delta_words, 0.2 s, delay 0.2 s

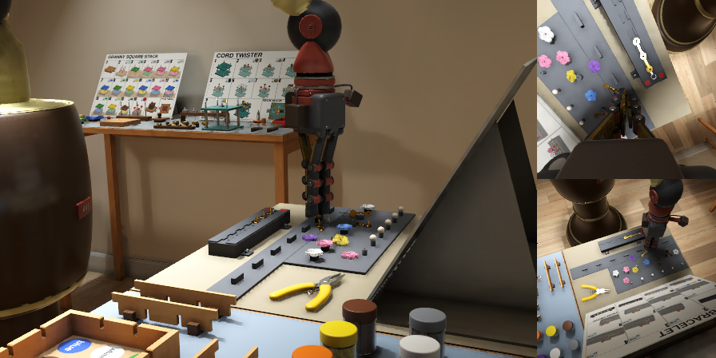R 69 251 987, -1 100 0, -62 0 79, 1. Camera 287, 0 21 98, 100 2 0

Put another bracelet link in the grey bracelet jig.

R left 11 up 22 near 7 tipaway 0 close 1
